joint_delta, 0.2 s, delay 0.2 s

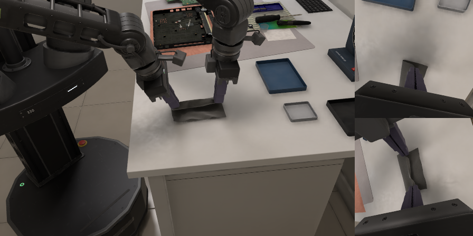R joints -13 53 28 89 -28 43 7, 487 184 801, -1 41 -91, 69 -66 -30, 2. L joints -5 44 -15 74 -14 71 47, 568 277 797, -17 4 -98, 71 -68 -15, 2. Torso joints 451. Camera 965 -272 1303, -55 53 -65, 74 67 -8

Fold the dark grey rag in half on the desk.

R542530509474513501454503 L497557502438502516512498
